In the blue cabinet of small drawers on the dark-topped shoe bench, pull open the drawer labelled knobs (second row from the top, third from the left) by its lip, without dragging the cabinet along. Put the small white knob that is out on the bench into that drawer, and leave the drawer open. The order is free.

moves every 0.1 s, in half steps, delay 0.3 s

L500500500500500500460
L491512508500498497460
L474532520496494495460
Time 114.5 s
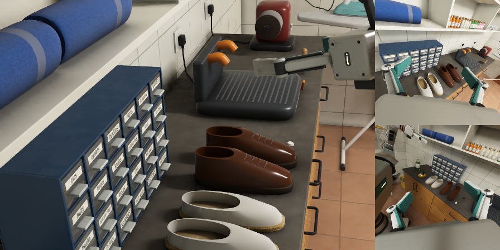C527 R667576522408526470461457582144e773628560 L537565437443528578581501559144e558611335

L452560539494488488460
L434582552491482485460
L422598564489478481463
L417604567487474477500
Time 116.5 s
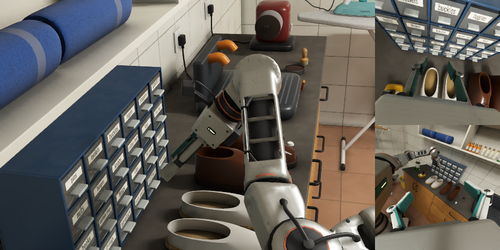C527 R667576522408526470461457582144e773628560 L483632469438575521530499595062e530618379

hold
hold
hold
L478504506
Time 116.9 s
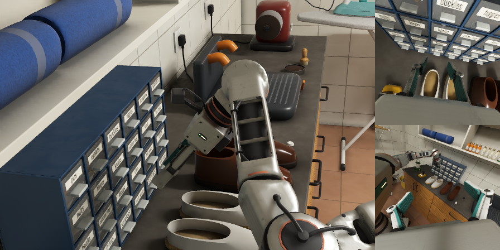C527 R667576522408526470461457582144e773628560 L480636470438577517527501596062e530618381

L456510511
L430514519
L417518522
L420514521
L430508519502500501500
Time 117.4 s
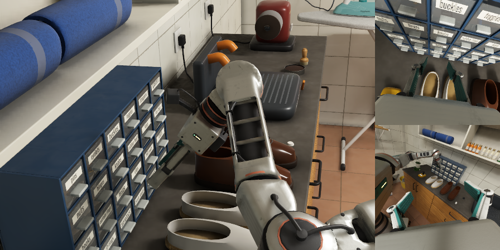C527 R667576522408526470461457582144e773628560 L476636471438577517527501596062e530618382

L443504514
L456500511
L471500508
hold
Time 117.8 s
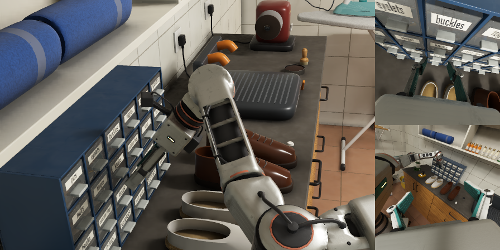C527 R667576522408526470461457582144e773628560 L464639474439577517527500596062e528620388

hold
hold
hold
L500500500500500500464
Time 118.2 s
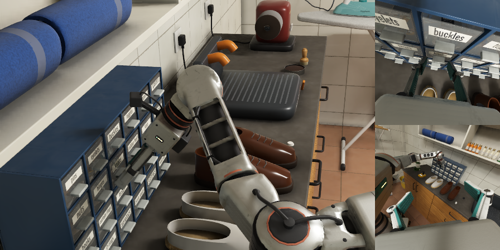C527 R667576522408526470461457582144e773628560 L459639476438577517527500596062e528620391

hold
hold
hold
hold
hold
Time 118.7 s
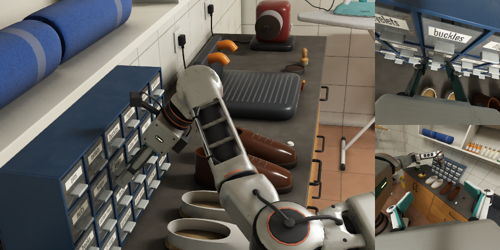C527 R667576522408526470461457582144e773628560 L459639476438577517527500596041e528620391

L510500497
L526500492
L545500487
L562500482
L569500480
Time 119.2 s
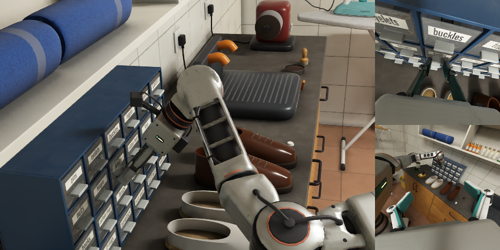C527 R667576522408526470461457582144e773628560 L460639476438577518527500596035e528620391

L574500479
L572500480
L570500481
L561500484
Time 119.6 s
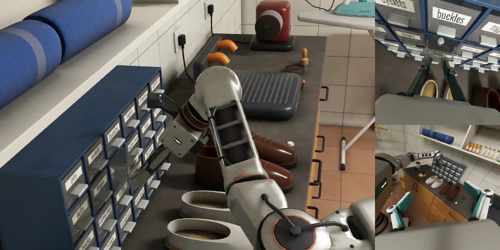C527 R667576522408526470461457582144e773628560 L469639473438576518527500596035e529620386

L549500485
L536500490
hold
hold
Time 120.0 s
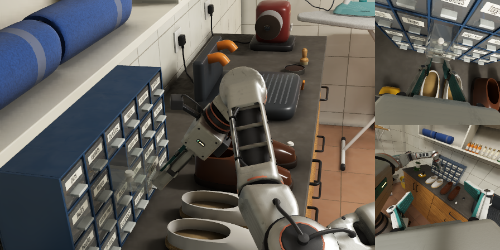C527 R667576522408526470461457582144e773628560 L480639470438576518527500596035e530619381

hold
hold
hold
L500500500500500500514
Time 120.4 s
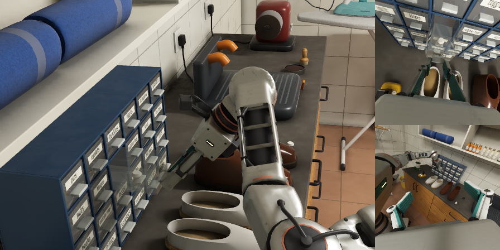C527 R667576522408526470461457582144e773628560 L483639469438576518527500596035e530619379

L500500500500500500511
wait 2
L500500500
hold
L512496497
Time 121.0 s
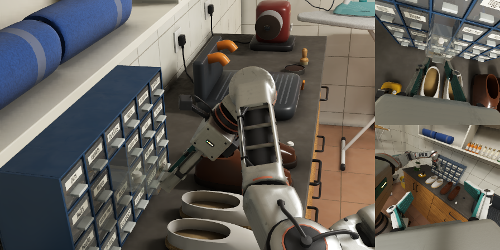C527 R667576522408526470461457582144e773628560 L483639469438577518527500596049e530619379

L536490490
L566484490500502500500
L591480500498506499500e501482496
L604484526497512498500e495480516
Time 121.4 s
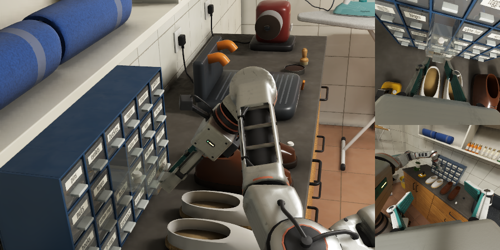C527 R667576522408526470461457582144e773628560 L484639469438577518527500596046e530619379

L603490560496518495500
L596498588493524492500
L589502607493530492500e482482592
L586504615492532491500e485472595
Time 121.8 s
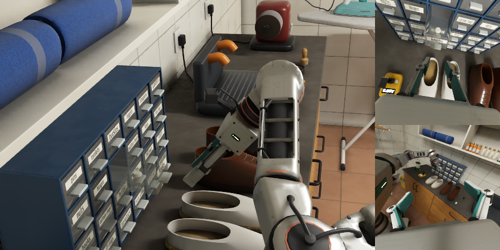C527 R667576522408526470461457582144e773628560 L498636470439577520531500595046e531617378

L584502616493532492500e490464594
L583502618493532492500e495462598
L583504618493532492500
L583506618493534492500
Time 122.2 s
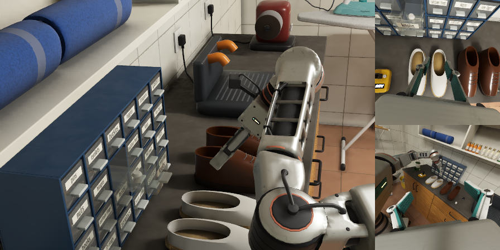C527 R667576522408526470461457582144e773628560 L513636486446580525545502589046e528614391

L583506618495534494500
L583508618496534492500
L583512618496534492500
L583516618495534491500
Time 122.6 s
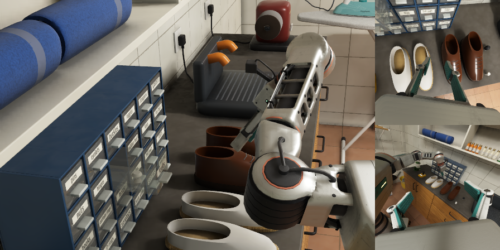C527 R667576522408526470461457582144e773628560 L526637505454583531560504580046e528609407

L583522618493534492500
L583526615495534494500
L581532614495534494500
L581540611496534492500
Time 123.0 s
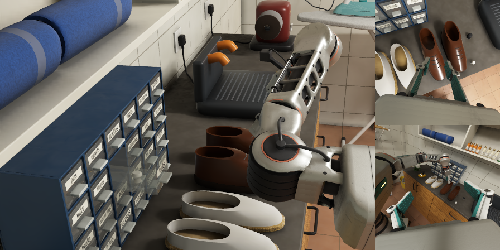C527 R667576522408526470461457582144e773628560 L539639523464586535574504567046e530608425

L578548611496534492500
L574556606496534492500
L571562598495534494500
L560562582495530494500
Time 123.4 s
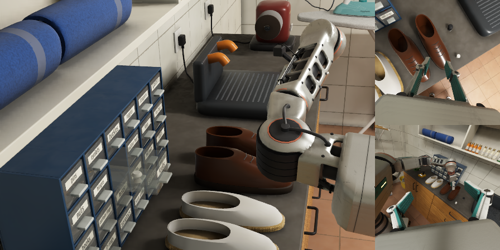C527 R667576522408526470461457582144e773628560 L552644541474589538585503552046e536610441

L545556563496522495500
L528540542500516497500
L514524521501508498500
hold
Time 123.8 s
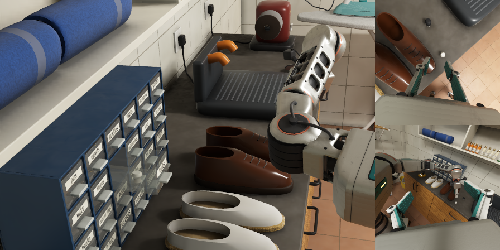C527 R667576522408526470461457582144e773628560 L564653556484591538593501536046e543614455

hold
hold
hold
hold
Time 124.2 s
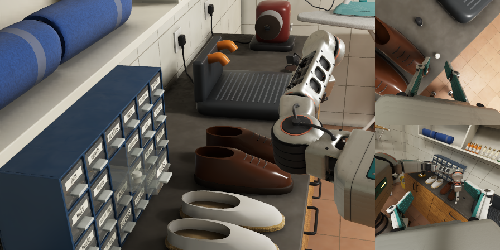C527 R667576522408526470461457582144e773628560 L566657560487591538595500532046e546617459

L497520508
L494542518
L491566528
L487576533
L488574531
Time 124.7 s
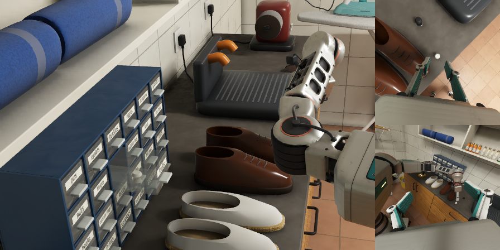C527 R667576522408526470461457582144e773628560 L566658561487591539595500532046e546618458

L491566528
L493554522
L495542516
L497526510
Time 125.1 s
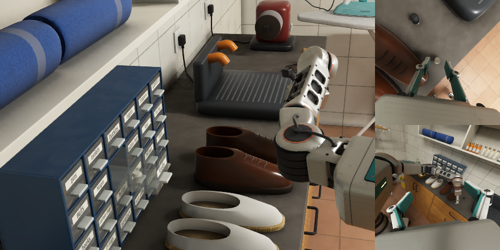C527 R667576522408526470461457582144e773628560 L564670566487592538595500532046e548624461

hold
hold
L500502500
hold
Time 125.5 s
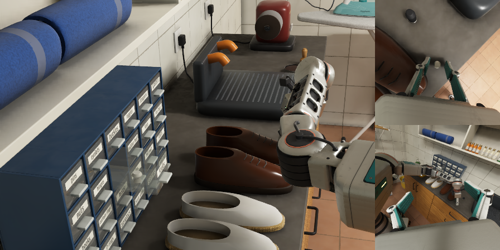C527 R667576522408526470461457582144e773628560 L563676568487591538595500532046e550628463

hold
L500500500500500500466
hold
hold
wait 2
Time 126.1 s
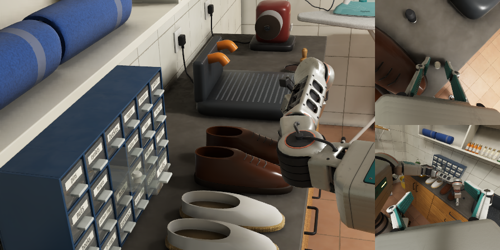C527 R667576522408526470461457582144e773628560 L563677568487591539595500532046e550628463

hold
L501486498
L502464494
L503434490e494470498
L505410484
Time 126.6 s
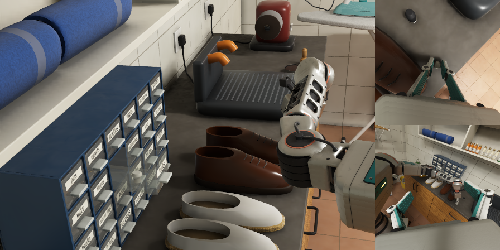C527 R667576522408526470461457582144e773628560 L563677568487591539595500532023e550628463

L506402482
L508406483
L505426486
hold
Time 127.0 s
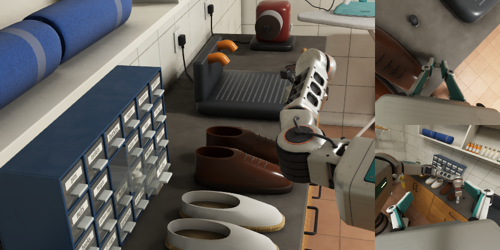C527 R667576522408526470461457582144e773628560 L564668567487591539595500532023e549624462

L500480497
hold
hold
hold
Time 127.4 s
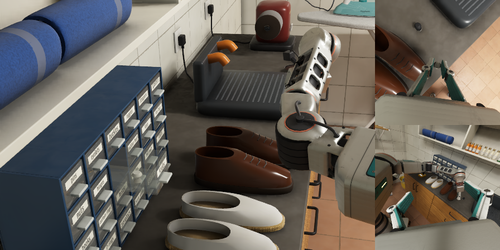C527 R667576522408525470461457582144e773628560 L565656565487591539595500532023e548617462

L485480486500494500500
L467462467502488501500
L443440446502480501500
L428432426502476501500
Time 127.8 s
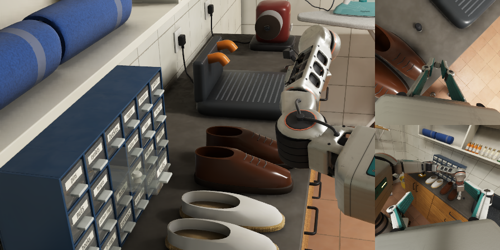C527 R667576522408526470461457582144e773628560 L565655565487591539595500532023e548616462

L416428416503472502500
L409432409502470504500
L404436405502470504500
L402442401500470503500
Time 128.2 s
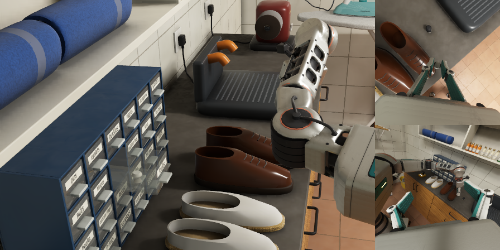C527 R667576522408526470461457582144e773628560 L558647558483591539592500540023e544612456

L401448400500468503500
L399452399500468503500
L397456397502468504500
L397460397502470504500e477488416
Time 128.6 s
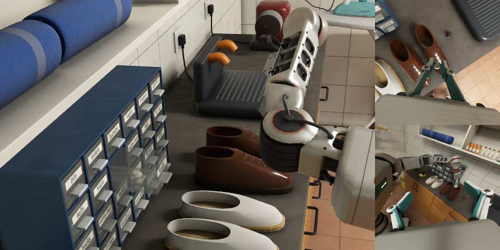C527 R667576522408525470461457582144e773628560 L543637543475590537584501554023e537606443

L397462397502470504500e480492418
L396464396502470504500
L396464396502470504500
L396466396502470504500
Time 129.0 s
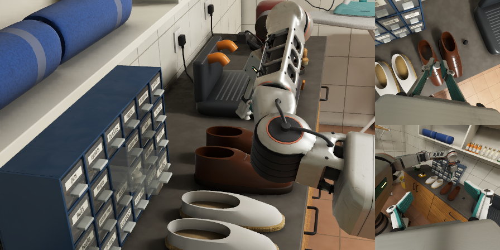C527 R667576522408525470461457582144e773628560 L526629527468589533574501568023e532603429

L397468397502470504500
L397474397502470504500
L399478399502470504500
L401484400502470501500
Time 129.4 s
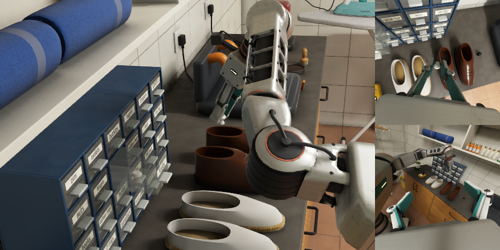C527 R667576522408526470461457582144e773628560 L509624511461587529562501579023e530602416

L404488402503472502500
L407494405502472504500
L407498407502474504500
L414502412502474504500
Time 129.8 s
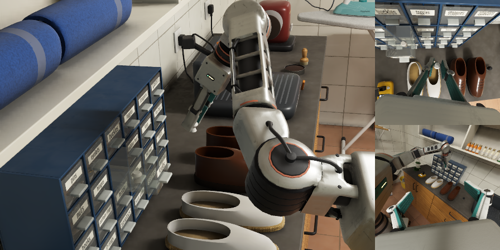C527 R667576522408526470461457582144e773628560 L493620495455586523548501588023e529601405

L427502425500478503500
L443504440500482503500
L464502465
hold
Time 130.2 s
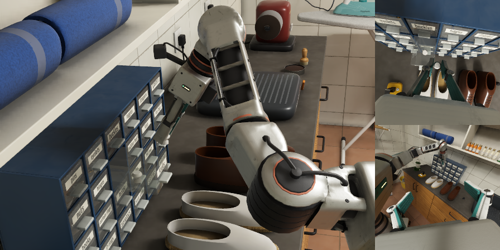C527 R667576522408526470461457582144e773628560 L478619480451586518535500594023e529603397

hold
hold
hold
L500520500499500494500
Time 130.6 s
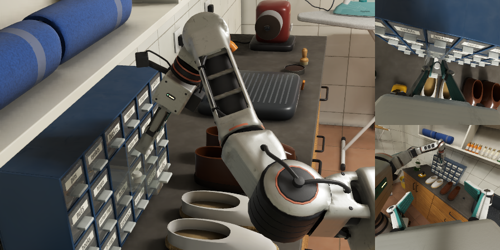C527 R667576522408526470461457582144e773628560 L470619473449585514527500596023e529604394

L498540499499500489500
L498560499495500484500
L498568499495500481500
L500564500496500482500
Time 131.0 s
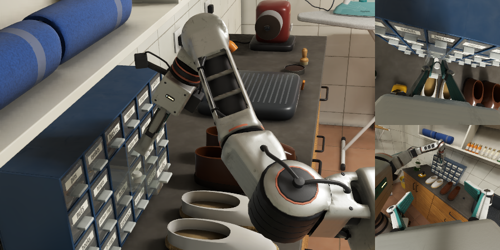C527 R667576522408526470461457582144e773628560 L470621473450586514527500596023e529604394

L500556500497500485500
L498546499497500488500
L498538499497500490500
hold
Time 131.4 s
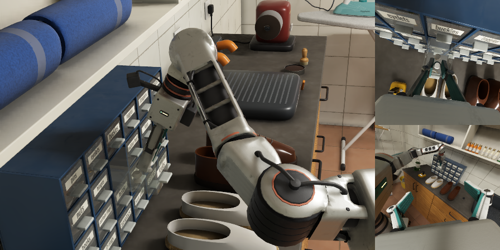C527 R667576522408526470461457582144e773628560 L470631473459590512527500596023e528606395

L500512500
hold
hold
L500502500500500500515
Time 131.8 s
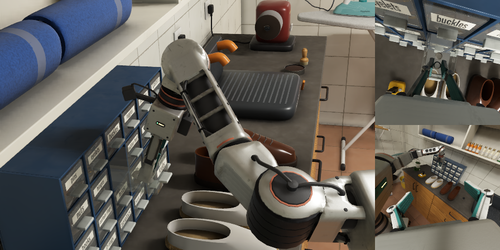C527 R667576522408526470461457582144e773628560 L470637473463592510527500596023e528608396

L500502500500500500508
hold
hold
hold
hold
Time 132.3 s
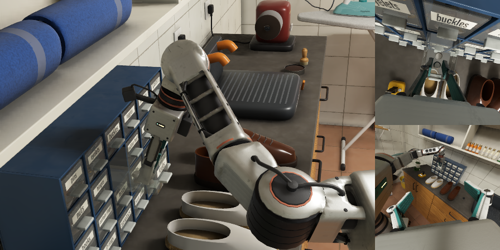C527 R667576522408526470461457582144e773628560 L470637473464593510527500596035e528608396

L499496502
L499480502502500504500
L500458503503500510500
L502434501505500516500
L506416499504500521500
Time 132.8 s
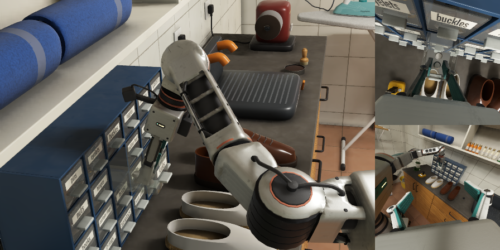C527 R667576522408526470461457582144e773628560 L470637473463593510527500596031e528608396

L519410495506500522500
L539412490505500519500
L565430482505500514500e511474463
L587448476e512476456
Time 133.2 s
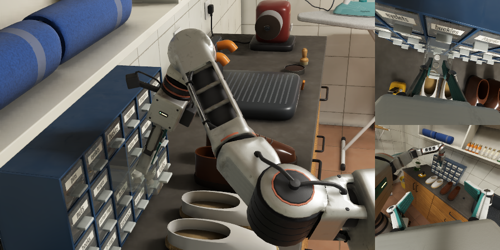C527 R667576522408526470461457582144e773628560 L470628473457589512527500596031e528606395

L601464472e513472457
L603474471e514474455
L592480476e514474463
L577484479e512476471
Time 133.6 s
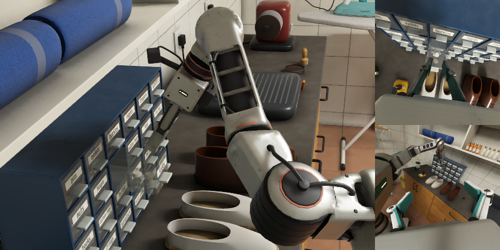C527 R667576522408526470461457582144e773628560 L478616470449585515527500596031e530602390

L549490485e507486485
L526496492
hold
hold
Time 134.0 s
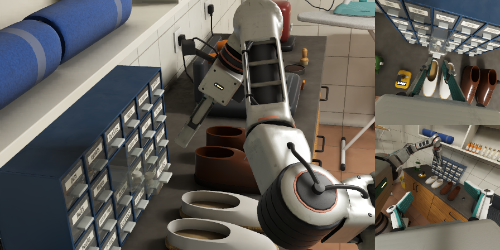C527 R667576522408526470461457582144e773628560 L493612466448584515527499596031e532599383

L500500500498500499500
L500500500
hold
hold
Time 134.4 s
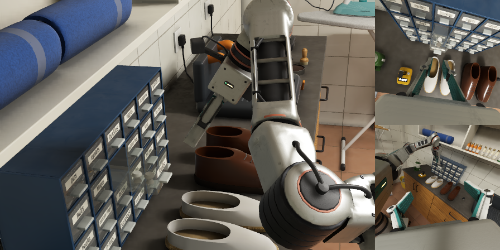C527 R667576522408526470461457582144e773628560 L497612465449585515527500596031e532598382

hold
hold
hold
hold
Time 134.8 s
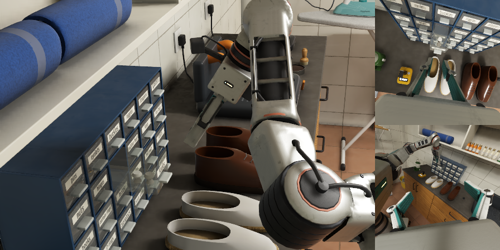C527 R667576522408526470461457582144e773628560 L497612465449585514527500596031e532598383

hold
hold
hold
hold
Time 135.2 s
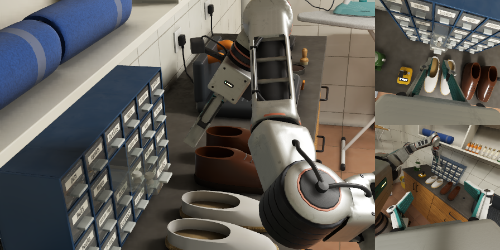C527 R667576522408526470461457582144e773628560 L497612465449585514527500596031e532598383

hold
hold
hold
hold
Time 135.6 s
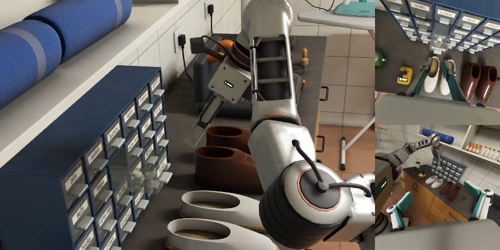C527 R667576522408526470461457582144e773628560 L497612465449585514527500596031e532598383

done
